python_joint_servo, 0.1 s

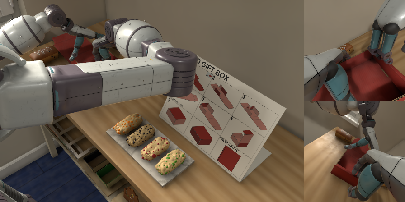R joints 84 24 -96 93 82 -42 -8, 626 138 98, -1 0 -100, 24 97 0, 41, tips 22 27 153, 30 89 155, 6 88 155. L joints 27 37 -15 101 47 -72 8, 667 281 62, -8 -16 -98, -97 26 3, 119, tips 22 38 136, 30 -153 137, 6 -153 138. Torso joints 565. Base. Camera -119 -759 938, 56 46 -68, 64 -77 0
right.servo_j([1.462, 0.422, -1.681, 1.620, 1.423, -0.735, -0.135])
right.gripper.move(0.041)
right.move_thumb(0.022, 0.027, 0.153)
right.move_index(0.030, 0.089, 0.155)
right.move_middle(0.006, 0.088, 0.155)
left.servo_j([0.468, 0.641, -0.268, 1.764, 0.817, -1.258, 0.147])
left.gripper.move(0.119)
left.move_thumb(0.022, 0.038, 0.136)
left.move_index(0.030, -0.153, 0.137)
left.move_middle(0.006, -0.153, 0.138)
torso.move(0.565)
base.move(0.000, 0.000, 0.000)

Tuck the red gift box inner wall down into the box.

right.servo_j([1.454, 0.419, -1.682, 1.611, 1.417, -0.729, -0.139])
right.move_thumb(0.021, 0.027, 0.153)
left.servo_j([0.465, 0.640, -0.266, 1.765, 0.819, -1.250, 0.141])
left.move_thumb(0.021, 0.036, 0.138)
left.move_index(0.030, -0.151, 0.138)
left.move_middle(0.006, -0.152, 0.138)
